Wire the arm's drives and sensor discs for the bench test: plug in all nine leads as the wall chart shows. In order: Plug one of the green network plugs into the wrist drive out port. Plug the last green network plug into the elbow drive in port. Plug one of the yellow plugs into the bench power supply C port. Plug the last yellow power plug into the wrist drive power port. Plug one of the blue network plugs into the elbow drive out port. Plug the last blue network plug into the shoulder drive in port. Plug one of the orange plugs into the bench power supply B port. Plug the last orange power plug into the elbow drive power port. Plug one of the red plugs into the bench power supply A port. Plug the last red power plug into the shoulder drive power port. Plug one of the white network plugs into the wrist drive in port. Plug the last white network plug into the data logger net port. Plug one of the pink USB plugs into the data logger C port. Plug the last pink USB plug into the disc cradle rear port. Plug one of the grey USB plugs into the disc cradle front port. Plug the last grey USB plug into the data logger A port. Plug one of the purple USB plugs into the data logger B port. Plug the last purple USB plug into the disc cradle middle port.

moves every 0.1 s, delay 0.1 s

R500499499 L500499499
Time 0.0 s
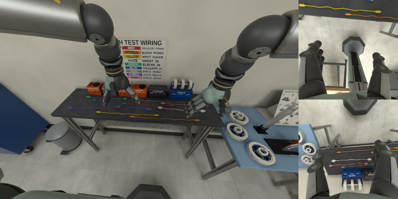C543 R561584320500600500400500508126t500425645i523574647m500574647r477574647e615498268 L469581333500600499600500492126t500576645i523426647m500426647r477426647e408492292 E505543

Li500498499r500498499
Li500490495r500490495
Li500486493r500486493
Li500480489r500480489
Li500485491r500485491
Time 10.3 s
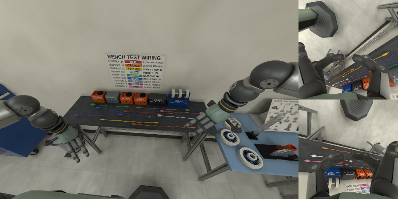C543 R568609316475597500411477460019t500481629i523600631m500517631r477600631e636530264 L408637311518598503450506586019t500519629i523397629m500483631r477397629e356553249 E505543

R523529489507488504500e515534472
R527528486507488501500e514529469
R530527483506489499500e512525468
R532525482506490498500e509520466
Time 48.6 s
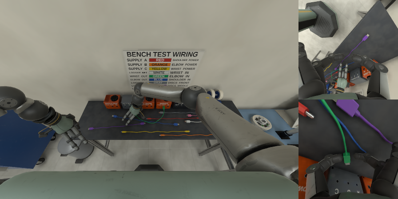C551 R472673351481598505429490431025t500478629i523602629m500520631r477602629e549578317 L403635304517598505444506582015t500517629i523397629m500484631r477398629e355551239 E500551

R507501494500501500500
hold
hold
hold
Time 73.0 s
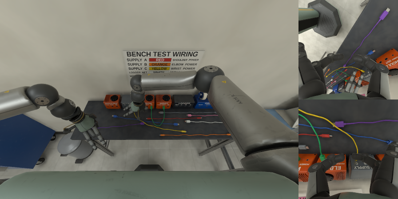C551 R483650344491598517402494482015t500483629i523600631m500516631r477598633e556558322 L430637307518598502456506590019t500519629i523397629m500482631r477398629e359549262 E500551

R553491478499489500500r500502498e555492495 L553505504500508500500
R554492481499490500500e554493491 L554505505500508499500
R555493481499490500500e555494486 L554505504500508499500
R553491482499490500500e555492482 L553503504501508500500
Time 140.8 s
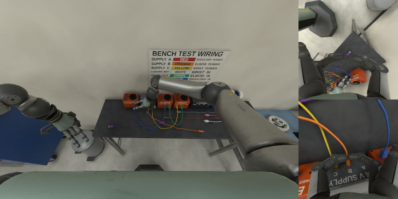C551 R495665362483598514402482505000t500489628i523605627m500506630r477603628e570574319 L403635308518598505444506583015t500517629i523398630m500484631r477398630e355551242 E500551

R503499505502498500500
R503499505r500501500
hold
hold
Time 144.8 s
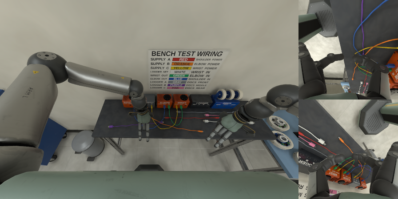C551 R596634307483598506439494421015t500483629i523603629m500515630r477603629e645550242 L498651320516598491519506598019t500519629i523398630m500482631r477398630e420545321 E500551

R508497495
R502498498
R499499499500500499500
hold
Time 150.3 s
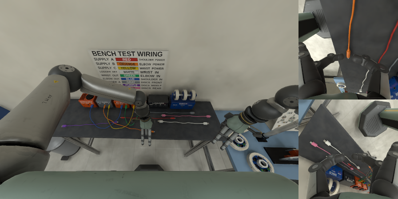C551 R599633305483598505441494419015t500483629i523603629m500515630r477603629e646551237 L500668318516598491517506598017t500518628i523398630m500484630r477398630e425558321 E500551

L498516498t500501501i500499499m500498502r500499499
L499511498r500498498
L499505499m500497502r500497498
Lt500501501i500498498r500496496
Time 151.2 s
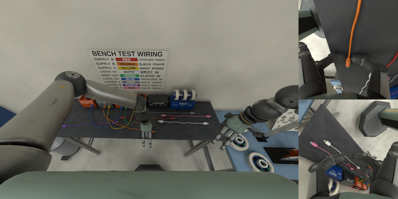C551 R599633305483598505441494419015t500483629i523603629m500515630r477603629e646551237 L500675317516598492513506599014t500516628i523399631m500485630r477397629e426563321 E500551

L500501498m500505500
Lt500497501m500505500
Li500498498m500504500
Lt500497501m500505500
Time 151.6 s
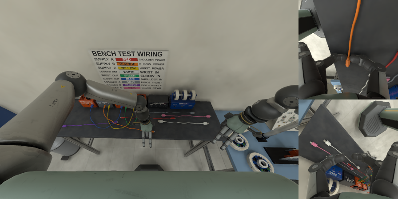C551 R599633305483598505441494419015t500483629i523603629m500515630r477603629e646551237 L501675317516598492513506599004t500512628i523399631m500490630r477397629e427563321 E500551

Lt500499500m500503499
Lt500496498i500501500m500509495r500505504
Lt500492495i500504503m500514491r500506505
Li500506505m500515490r500506505
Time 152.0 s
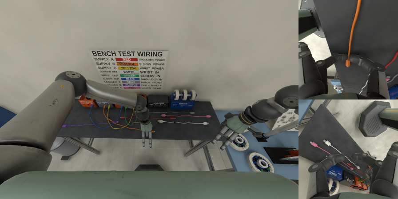C551 R599633305483598505441494419015t500483629i523603629m500515630r477603629e646551237 L501675317516598492513506599001t500511628i523400632m500492630r477398630e427563321 E500551

Lt500492496i500505504m500514491r500506505
Li500504502r500506505
Li500503502r500507505
Lr500507504
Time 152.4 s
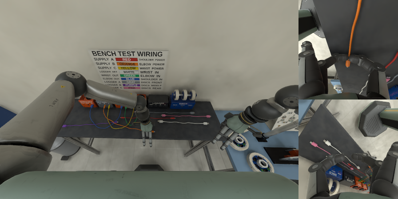C551 R599633305483598505441494419015t500483629i523603629m500515630r477603629e646551237 L501675317516598492513506599000t500511627i523409638m500494630r477405636e427563321 E500551

Li500506503r500506504
Li500505503r500506504
Lr500507504
Li500505502r500503502
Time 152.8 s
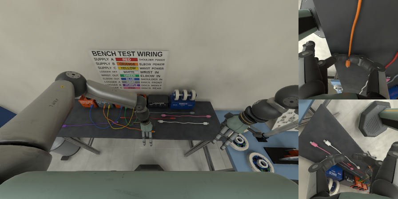C551 R599633305483598505441494419015t500483629i523603629m500515630r477603629e646551237 L501675317516598492513506599000t500511627i523414642m500494630r477413641e427563321 E500551

hold
Li500494496r500496497
Lr500493496
Li500491494r500492495
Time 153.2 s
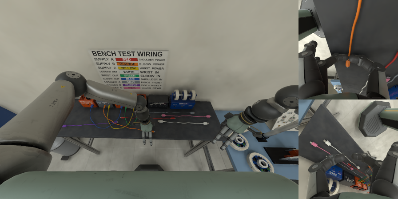C551 R599633305483598505441494419015t500483629i523603629m500515630r477603629e646551237 L501675317517598492513506599000t500511628i523415641m500494630r477415642e427563321 E500551

Li500491494r500491494
Li500491494r500497497
Li500491494r500497497
Li500492493
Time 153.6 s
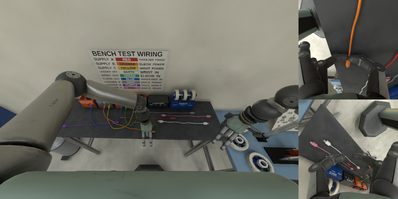C551 R599633305483598505441494419015t500483629i523603629m500515630r477603629e646551237 L501675317517598492513506599000t500511628i523403634m500494630r477409638e427563321 E500551

Lr500496497
hold
hold
L499493498e500493501
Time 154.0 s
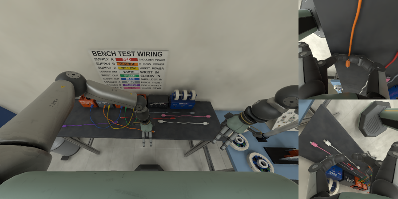C551 R599633305483598505441494419015t500483629i523603629m500515630r477603629e646551237 L501675317517598492513506599000t500511628i523401632m500494630r477409638e427563321 E500551

L498484499500499500500e497488501
L493476503500493500500e489484500
L487473506500487500500
L482475509500484500500
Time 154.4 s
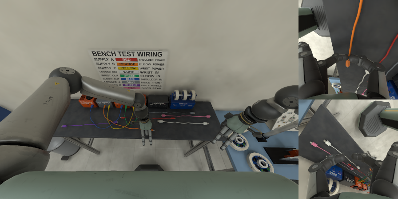C551 R599633305483598505441494419015t500483629i523603629m500515630r477603629e645551237 L499668318517598493506506600000t500511628i523401633m500494630r477408638e424559321 E500551

L480478510500483500500
L479483511500482500500
L478487511500482500500
L478491510500482500500
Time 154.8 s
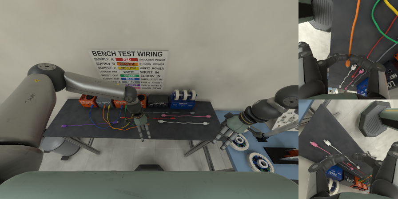C551 R599633305483598505441494419015t500483629i523603629m500515630r477603629e646551237 L491659323518598498480506598000t500511628i523401633m500494630r477408638e414554319 E500551

L477494510500482500500
L476497510500482500500
L475498510500482500500e481499491
L475498509500482500500e482498491
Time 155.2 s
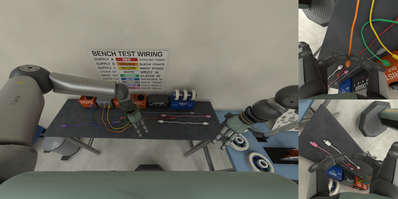C551 R599633305483598505441494419015t500483629i523603629m500515630r477603629e646551237 L481657328518598503454506589000t500511628i523401633m500494630r477408638e404553315 E500551

L475498510501481500500e480498490
L475499510501481500500e483501490
L475500510500482500500e483501490
L474501511500482500500e483500490
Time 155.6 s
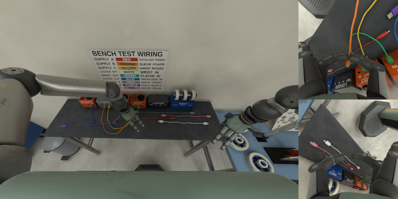C551 R599633305483598505441494419015t500483629i523603629m500515630r477603629e646551237 L471657333516598508431506572000t500511628i523401633m500494630r477408638e396552311 E500551

L472501512500482500500
L471502512500483500500
L471504512500482500500
L470505513500482500500
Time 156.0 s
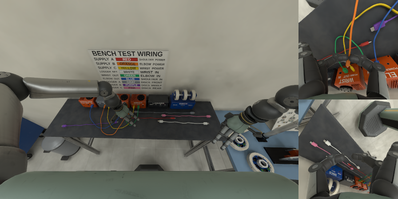C551 R599633305483598505441494419015t500483629i523603629m500515630r477603629e646551237 L459658339514598512414506551000t500511628i523401633m500494630r477408638e389553306 E500551

L469506514501482500500
L468506514501481500500
L469507514500482500500e490500492
L471509514500483500500
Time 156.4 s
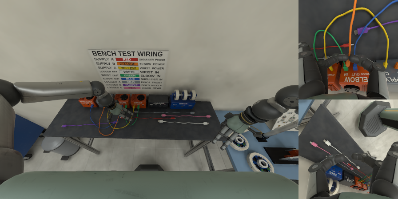C551 R599633305483598505441494419015t500483629i523603629m500515630r477603629e646551237 L446661345510598515403506525000t500511628i523401633m500494630r477408638e383555301 E500551

L475511514501485500500
L483511511500489500500
L490508507500493500500
L495505504
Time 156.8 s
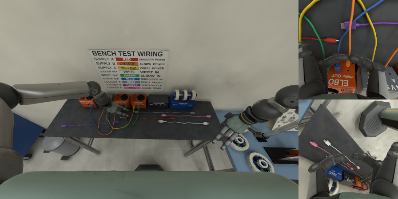C551 R600633305483598505441494419015t500483629i523603629m500515630r477603629e646551237 L436665351507598517400506506000t500511628i523401633m500494630r477408638e381556299 E500551

L498502501501499500500
L499500500
hold
hold
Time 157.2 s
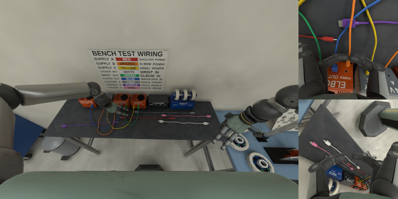C551 R599633305483598505441494419015t500483629i523603629m500515630r477603629e646551237 L435667352506598518400506504000t500511628i523401633m500494630r477408638e382557299 E500551

hold
L501499504498499500500
L502498509497498500500
L503498513496498500500
L502498512497499500500
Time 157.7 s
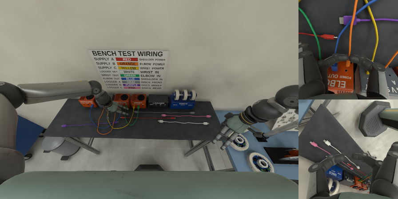C551 R600633305483598505441494419015t500483629i523603629m500515630r477603629e646551237 L436666355506599515400506502000t500511628i523401633m500494630r477407638e384557301 E500551

L501498510498499500500
L499498508
L499499506
L499499506501500500500
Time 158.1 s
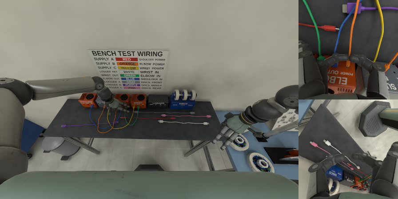C551 R599633305483598505441494419015t500483629i523603629m500515630r477603629e646551237 L437666359506599511400506500000t500511628i523401633m500494630r477407638e388557304 E500551

L500498505
hold
hold
hold
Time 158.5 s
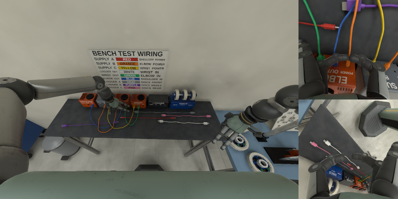C551 R599633305483598506441494419015t500483629i523603629m500515630r477603629e646551238 L437666360506599512400506501000t500511628i523401633m500494630r477407637e388558305 E500551

L499500505503500500500
L498500508504500500500
L499498510499498500500
L500496510495497499500
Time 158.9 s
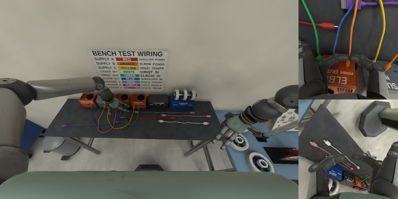C551 R599633305483598506441494419015t500483629i523603629m500515630r477603629e646551238 L436667361506599514400505501000t500511628i523401633m500494630r477407637e388558305 E500551

L500496510497501499500i500497497r500497497
L499498509501505500500
L499499508504502500500m500511494
L500498507504497500500i500497497
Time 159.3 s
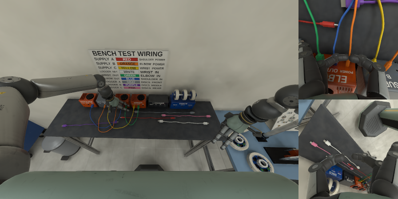C551 R599633305483598505441494419015t500483629i523603629m500515630r477603629e646551238 L436666362506599509400506503000t500511628i523402633m500494630r477407637e390558307 E500551

L500498507
Lm500511493r500496497
hold
hold
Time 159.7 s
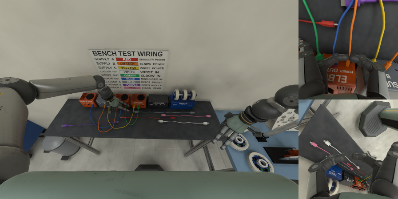C551 R599633306483598506441494419015t500483629i523603629m500515630r477603629e646551238 L436666362506599512400506502000t500511628i523403634m500494630r477407637e389558307 E500551

L500498504i500497497r500497497
L500498502r500497497
L500499499e500496500
L501499497i500496497r500496497
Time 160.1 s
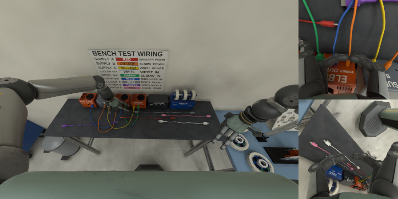C551 R599633305483598505441494419015t500483629i523603629m500515630r477603629e646551238 L436666362506599512400506502000t500511628i523404635m500494630r477406636e389558306 E500551

L501499497i500496497r500496497
L500499497m500510494
hold
hold
